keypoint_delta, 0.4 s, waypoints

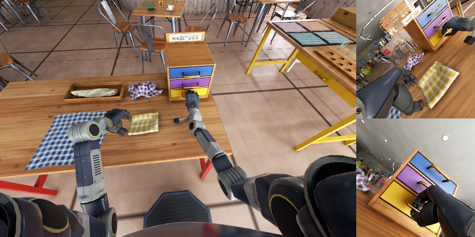R 57 600 594, -9 53 84, -6 -85 53, 0, tips 16 40 122, 20 54 123, 4 55 123, -12 56 122, -27 56 110. L -258 551 360, 4 98 20, -15 21 -97, 44, tips 14 -17 124, 21 -76 125, 4 -77 125, -13 -77 122, -28 -79 110. Base. Head -6 54. Camera 662, 0 82 58, 100 0 0

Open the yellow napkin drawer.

R514497360500499501500499501t504529485i500489495m500496498r501496498l500500500 L500500499499501496500499505t500500500m500500500r500500500l500500500 B500500500
